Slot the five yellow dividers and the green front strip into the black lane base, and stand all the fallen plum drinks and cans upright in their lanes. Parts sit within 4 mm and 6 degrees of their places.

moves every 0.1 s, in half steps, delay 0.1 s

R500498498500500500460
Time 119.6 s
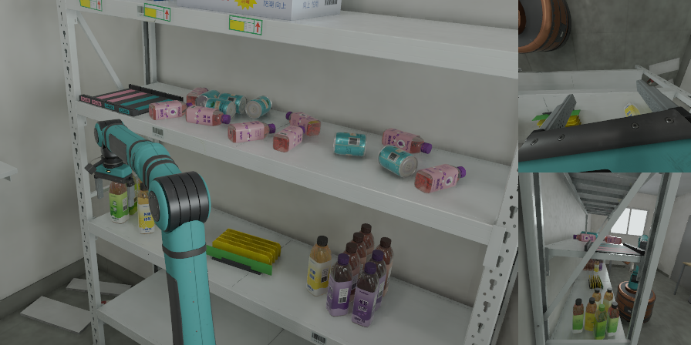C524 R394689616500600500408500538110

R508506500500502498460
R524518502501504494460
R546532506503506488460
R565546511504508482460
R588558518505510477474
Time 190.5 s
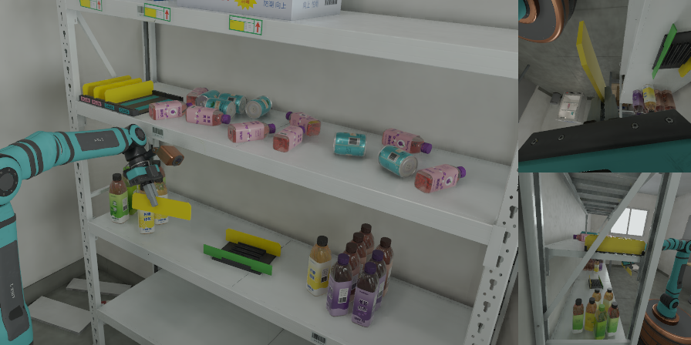C524 R428686614544579457546521586003

R488330524513484489500
R491326531513482487500
R496326534513478487500
R498328536513474489500
R497332538512470491500
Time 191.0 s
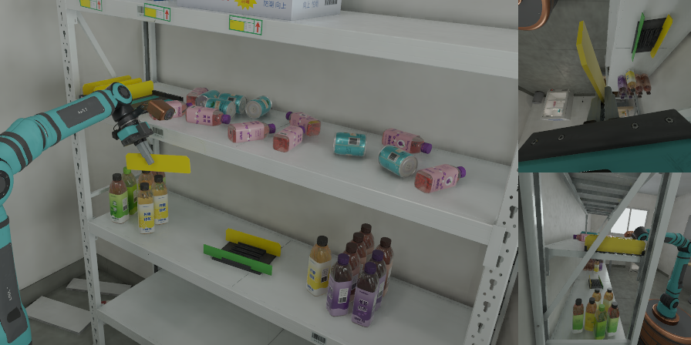C524 R425651619555578471535510593003

R496344544510468490500
R496360554510464492500
R489374573510456494500
R481382592509448498500
R472398613508440500500
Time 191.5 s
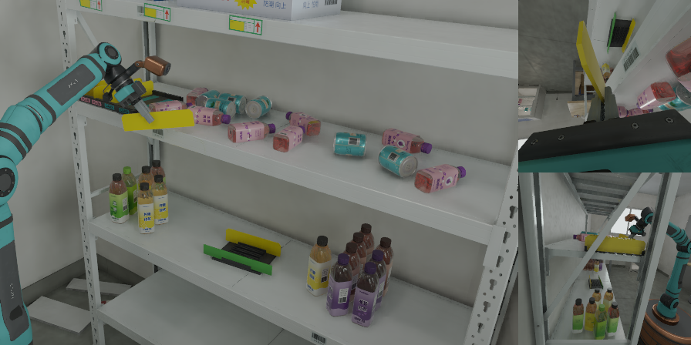C524 R424621631563577492510502599003

R464418631506436499500
R459446640504436501500
R456470646500436502500
R457494652497438505500
R453512658494438507500
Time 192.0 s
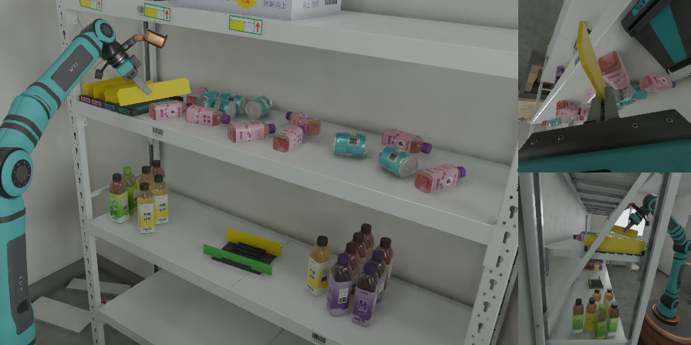C524 R416607658559578521466500594003

R454528654491442510500
R452536639490446510500
R451536622491450512500
R451528606493452513500
R456516584495456511500
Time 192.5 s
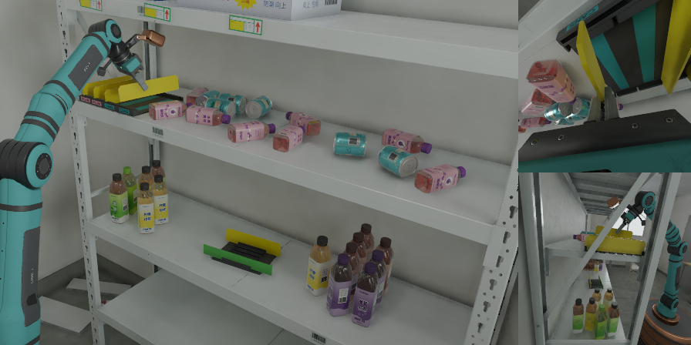C524 R406613688542584535432503574003

R462506565498462510500
R474508541498472508500
R484516523499482506500
R494516509
hold
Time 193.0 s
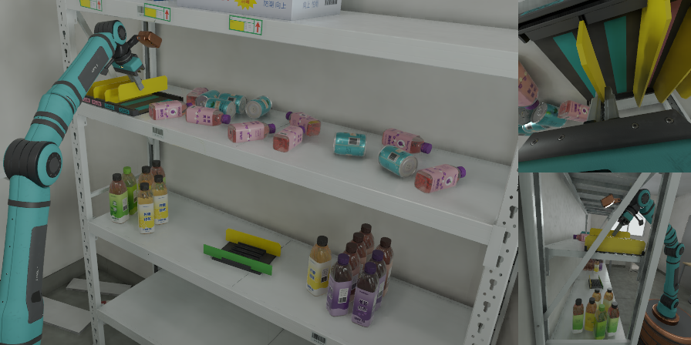C524 R399616699528587541418500557003

hold
R500500498502500500500
hold
hold
hold
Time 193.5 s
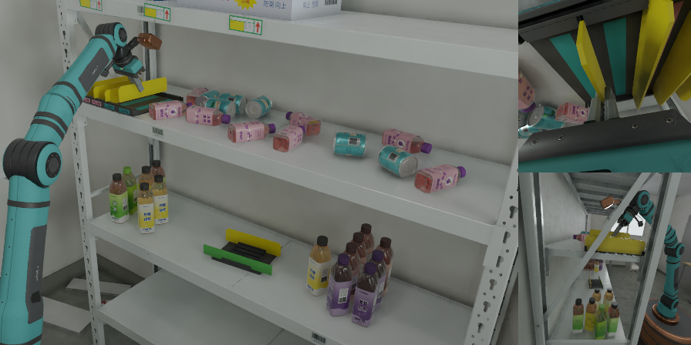C524 R399617699528587542417499556003

R501502496500500498500
R503508497
R503512497
R504514499
R502516499
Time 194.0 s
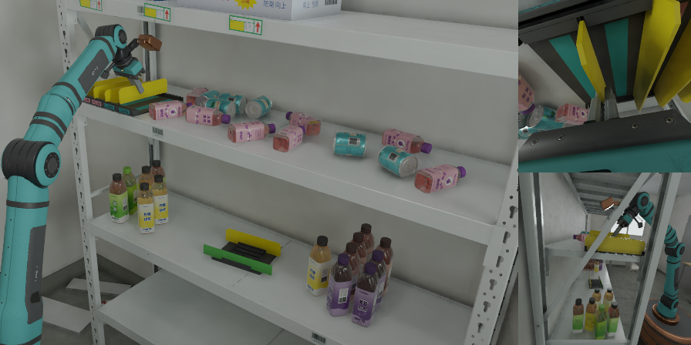C524 R400619699528586542417500556003

R501518496
R501522496
R499524496
R500518498
hold
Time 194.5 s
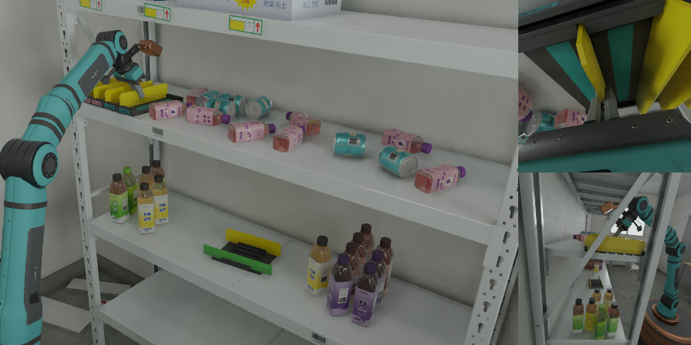C524 R400624699528586542417500556003

hold
hold
R500504500500500500515
R500504500500500500510
hold
hold
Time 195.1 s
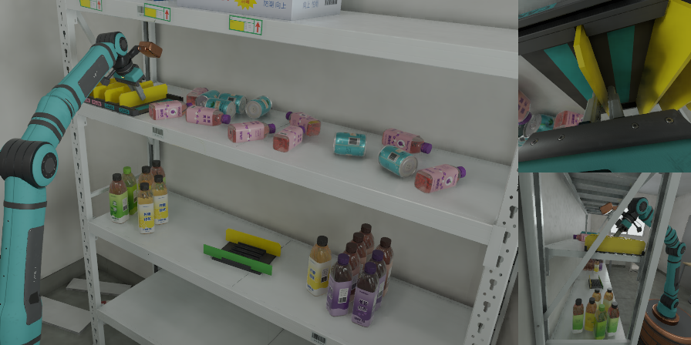C524 R400625700528587541417500556013

R498488491
R491476484
R485462476
R481450469
R482446461500502500500
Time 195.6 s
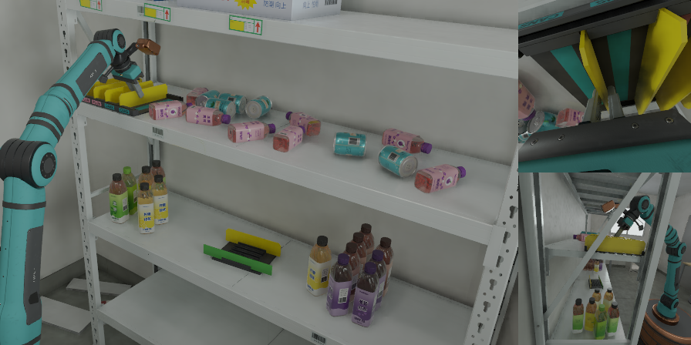C524 R398621697528586542417500556013

R489448450502508500500
R497456434503518503500
R503468415505530505500
R512484396503542507500
R520502377502552509500
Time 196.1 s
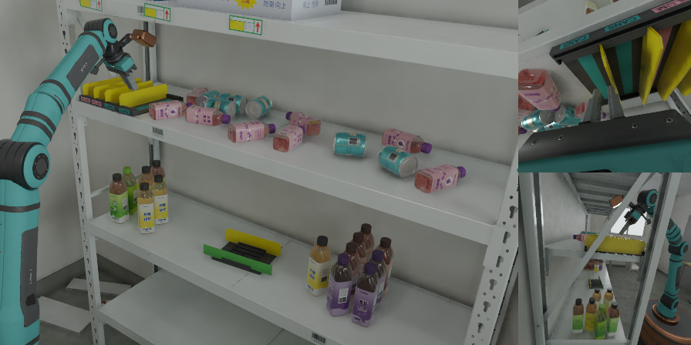C524 R397612685531586540424497565013

R524524368497560512500
R527546367495564513500
R523566372491566514500
R522584380489566512500
R518598385485566511500
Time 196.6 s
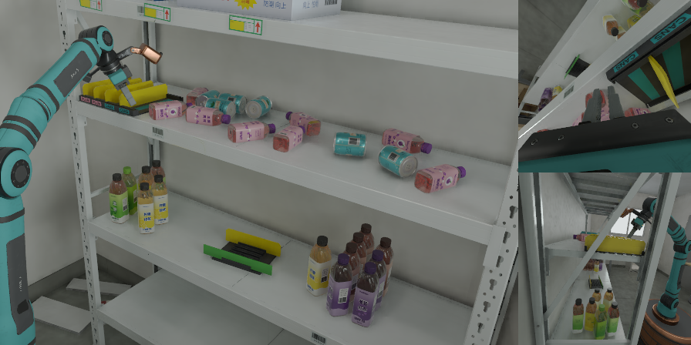C524 R402620659537590523460494591013

R518608393483564510500
R514616403482562508500
R511624410482560506500
R507632417481556504500
R507640424479552503500
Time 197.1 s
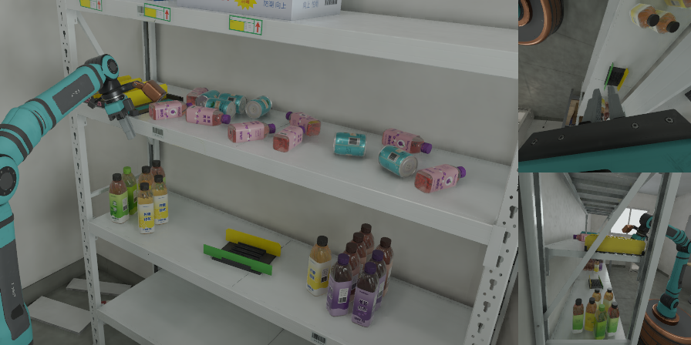C524 R405644638536593496505503600013

R509646432477544503500
R514650438477536501500
R517652444477530501500
R521654452479524503500
R527650463479518503500
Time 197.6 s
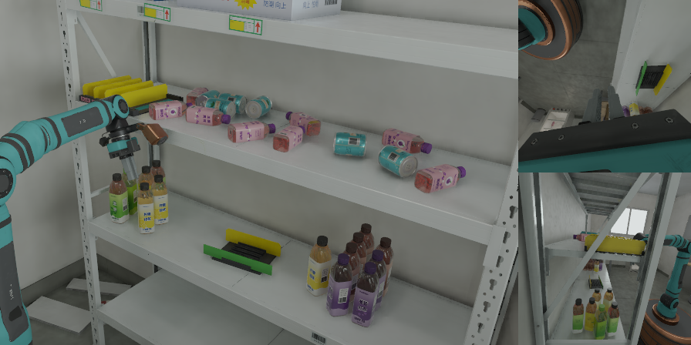C524 R408676624530591472533518593013

R531640474481512504500
R538630488483508502500
R547618503487504501500
R561606520492502500500
R579592539496502499500
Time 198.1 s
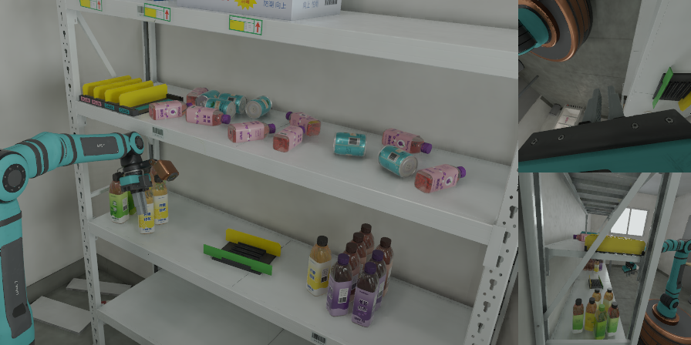C524 R416704622526587458540530587013

R600582556501502496500
R619572571505502495500
R631564582508500492500
R640558588510500490500
R644550587513500489500
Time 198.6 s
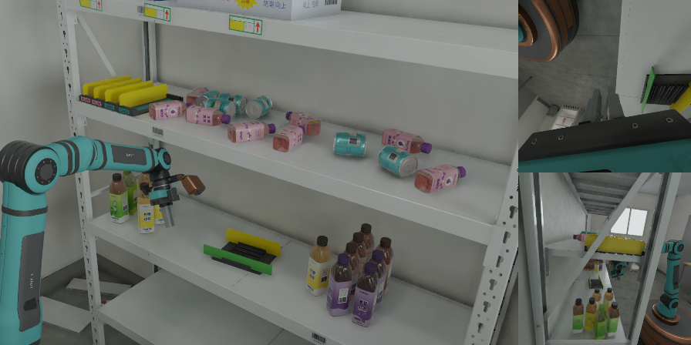C524 R439721635527587459542528587013

R645540583513500487500
R648532577515498487500
R654528572516498485500
R657524567516498485500
R654516562516498483500
